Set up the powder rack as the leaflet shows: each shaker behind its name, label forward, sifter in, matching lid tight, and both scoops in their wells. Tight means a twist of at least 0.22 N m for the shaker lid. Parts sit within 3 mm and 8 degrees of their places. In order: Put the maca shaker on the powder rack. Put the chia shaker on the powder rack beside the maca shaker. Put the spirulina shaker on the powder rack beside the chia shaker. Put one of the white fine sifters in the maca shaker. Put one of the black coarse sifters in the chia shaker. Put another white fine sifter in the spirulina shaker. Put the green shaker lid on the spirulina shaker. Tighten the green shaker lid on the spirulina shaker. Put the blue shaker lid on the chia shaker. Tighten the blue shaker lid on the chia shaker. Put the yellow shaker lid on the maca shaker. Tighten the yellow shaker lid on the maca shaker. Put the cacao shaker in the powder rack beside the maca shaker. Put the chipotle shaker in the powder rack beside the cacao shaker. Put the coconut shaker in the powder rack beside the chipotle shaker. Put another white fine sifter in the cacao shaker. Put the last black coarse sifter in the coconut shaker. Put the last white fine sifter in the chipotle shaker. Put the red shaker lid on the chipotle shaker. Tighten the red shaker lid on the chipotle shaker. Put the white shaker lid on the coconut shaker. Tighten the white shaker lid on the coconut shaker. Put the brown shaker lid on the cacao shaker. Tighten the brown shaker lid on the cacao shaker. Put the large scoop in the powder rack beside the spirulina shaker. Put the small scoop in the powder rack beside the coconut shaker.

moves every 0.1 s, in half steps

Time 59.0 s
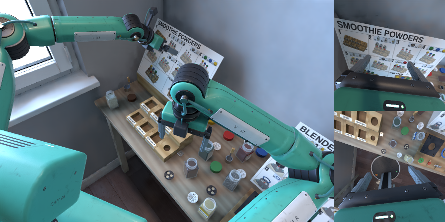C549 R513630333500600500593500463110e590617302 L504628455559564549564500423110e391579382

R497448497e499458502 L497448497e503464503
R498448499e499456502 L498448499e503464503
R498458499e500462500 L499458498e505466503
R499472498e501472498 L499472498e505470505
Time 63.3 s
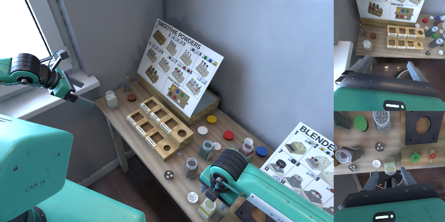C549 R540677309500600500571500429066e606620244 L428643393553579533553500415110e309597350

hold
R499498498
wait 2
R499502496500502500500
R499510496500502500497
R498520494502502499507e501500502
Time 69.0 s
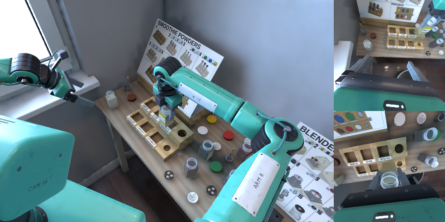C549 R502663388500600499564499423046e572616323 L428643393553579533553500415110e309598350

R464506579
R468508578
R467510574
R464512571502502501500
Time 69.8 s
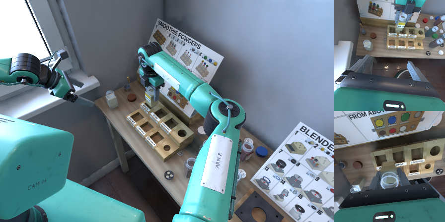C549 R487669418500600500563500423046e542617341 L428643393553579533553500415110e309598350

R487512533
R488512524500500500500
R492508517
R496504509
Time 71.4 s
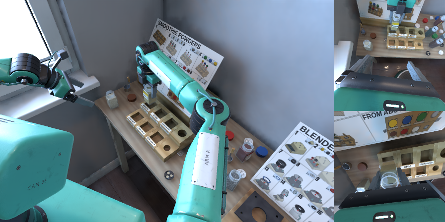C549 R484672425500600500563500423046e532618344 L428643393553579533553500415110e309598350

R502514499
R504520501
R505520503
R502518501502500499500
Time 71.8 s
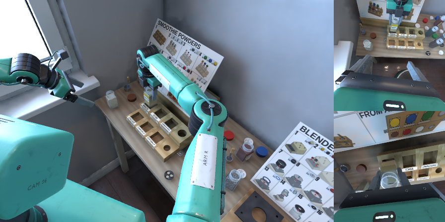C549 R485676426500600500563500423046e531620344 L428643393553579533553500415110e310598350

R502512499
R502504499
R501500498
hold
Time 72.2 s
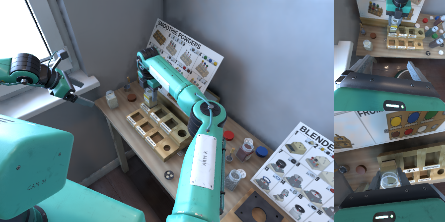C549 R485678426500600500563500423046e531621344 L428643393553579533553500415110e310598350

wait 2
R503496497
R504498499
R504502499
R501506498
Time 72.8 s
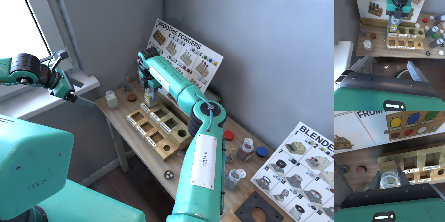C549 R485679426500600500563500423046e531621344 L428643393553579533553500415110e310598350

R501506496
R501506498
R501506498
R501508498
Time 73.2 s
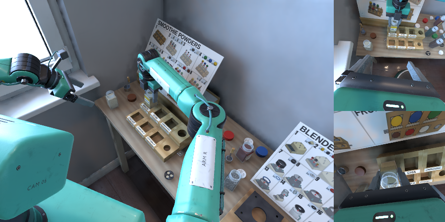C549 R485681426500600500563500423046e531622344 L428643393553579533553500415110e310598350

R501508496
R501508496
R501508496
R501506498
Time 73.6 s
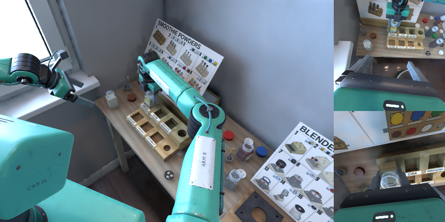C549 R485683426500600500563500423046e531624344 L428643393553579533553500415110e310598350

R501506498
R501506496
R501508496
R501498498
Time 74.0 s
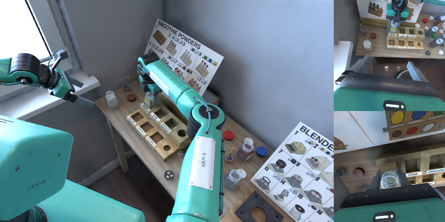C549 R485684426500600500563500423046e530624344 L428643393553578533553500415110e310598350

hold
hold
hold
hold
hold
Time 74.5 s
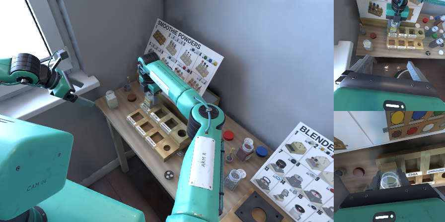C549 R485684426500600500563500423046e530624344 L428643393553579533553500415110e310598350

R501498498500500500516
hold
hold
hold
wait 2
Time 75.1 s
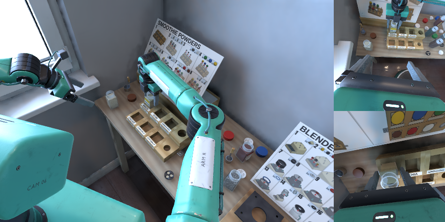C549 R485684426500600500563500423062e530624344 L428643393553579533553500415110e310598350

R499490496
R499480496
R501466498
R503454497
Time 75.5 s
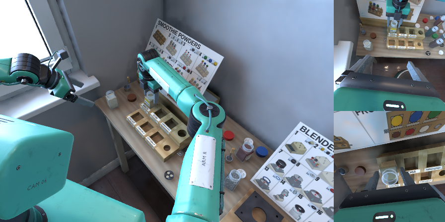C549 R485679426500600500563500423062e530622344 L428643393553579533553500415110e310598350

R503440497
R506430492
R520432476500510500500
R535446457498520501500
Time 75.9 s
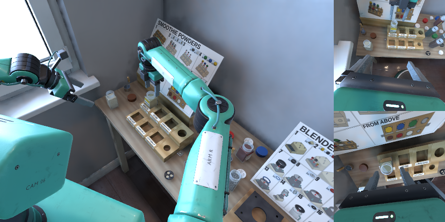C549 R488665423500600500559500419062e535615343 L428643393553578532553500415110e310598350

R549470440499526502500
R557492432501530502500
R562502426500532500500
R560502425498532501500
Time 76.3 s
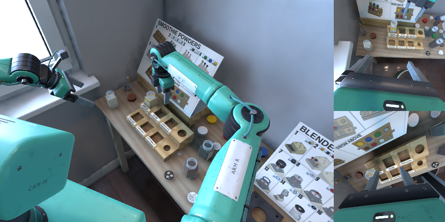C549 R500663409500600501540501408062e554614335 L428643393553579533553500415110e309598350

R558502427498530501500
R559504429498532501500
R561504429498532501500
R562502426498532501500
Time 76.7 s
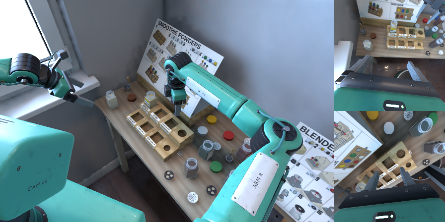C549 R513664393500600500517500401062e571616324 L428643393553578532553500415110e309598350

R562500426500532500500
R561500429500532500500
R561502429498532501500
R559502429498532501500
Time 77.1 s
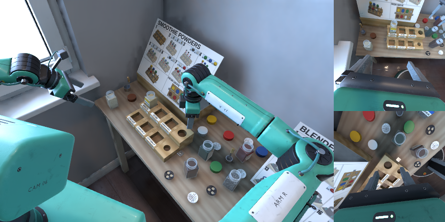C549 R527664378500600500493500400062e585617309 L428643393553578533553500415110e309598350

R561502429498532501500
R561500430498530501500
R561500429500530500500
R558502427500532500500
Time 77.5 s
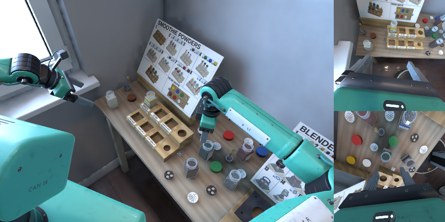C549 R540665362500600501469501405062e596618292 L428643393553579532553500415110e309598350

R560506425498532501500
R558512427498530501500
R557520432500528500500
R558524435499528498500
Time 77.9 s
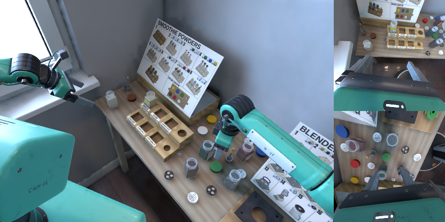C549 R553668347500600501448500415062e604619272 L428643393553579533553500415110e309598350

R554528443498524499500
R544528450498520501500
R536528458500518500500
R531526464500514500500
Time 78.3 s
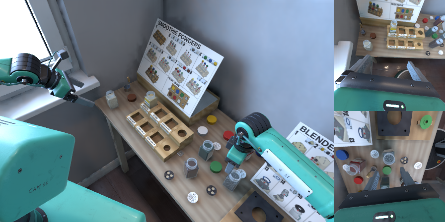C549 R562675337500600500435500424062e606621256 L428643393553579533553500415110e309598350

R525520472500510500500
R519514478500508500500
R512508484500506500500
R507504490
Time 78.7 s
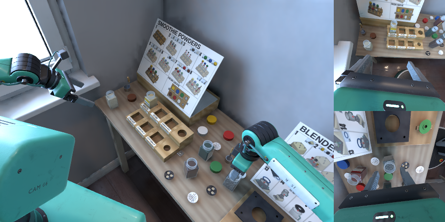C549 R566678333499600500431500427062e607621249 L428643393553579533553500415110e309598350

R505502495500502500500
hold
hold
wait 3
R496498499
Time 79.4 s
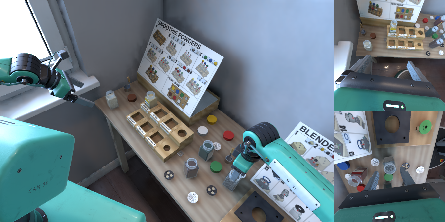C549 R567678332499600500431499428062e607621248 L428643393553579533553500415110e310598350

hold
hold
hold
R499506498e500496506
R498514501499500498503
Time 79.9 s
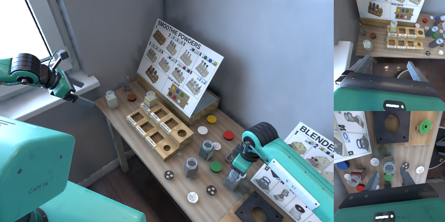C549 R566678333499600500431499428062e607621249 L428643393553579533553500415110e310598350

R498526501
R498540499500498500496
R498550499
R499550498
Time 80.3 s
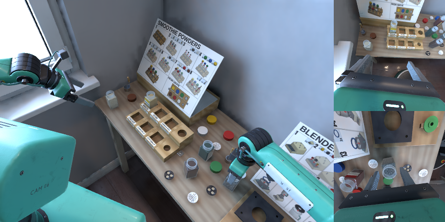C549 R566687333500600499431500427061e606623250 L428643393553579533553500415110e310599350

R499544498502500499500
R499534498
R499522498
R500512500
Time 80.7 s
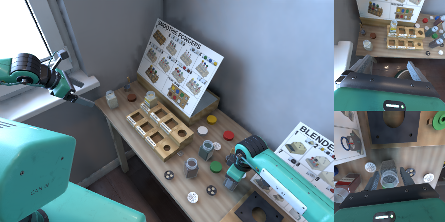C549 R566695333500600500431500427061e606626250 L428643393553579533553500415110e309599350

hold
hold
hold
R499498498500500500493
hold
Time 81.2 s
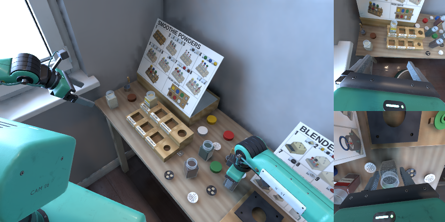C549 R566696333500600500431500427061e606626250 L428643393553579533553500415110e309599350

hold
R498498499500500500493
hold
R499498498500500500493
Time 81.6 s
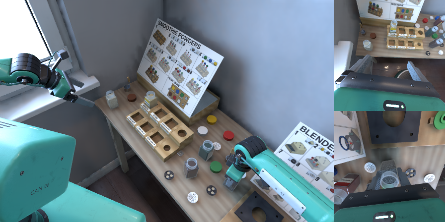C549 R566696333500600500431500427047e606626251 L428643393553579533553500415110e309599350

hold
R499498498500500500493
R499498498500500500504
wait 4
R499490498
R499480498
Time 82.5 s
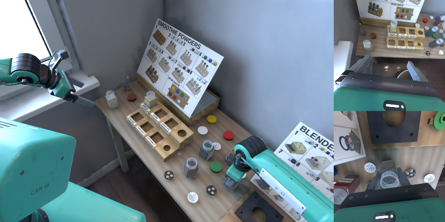C549 R566696333500600500432500427046e606626250 L428643393553579533553500415110e309599350

R498466499
R499452498
R501438498
R501424498e501474498
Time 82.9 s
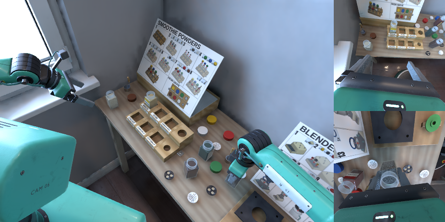C549 R566686333500600500431500427046e606623249 L428643393553579533553500415110e309599350

R498414499
R490408503500498500500
R476418519500488500500
R464436535500480500500
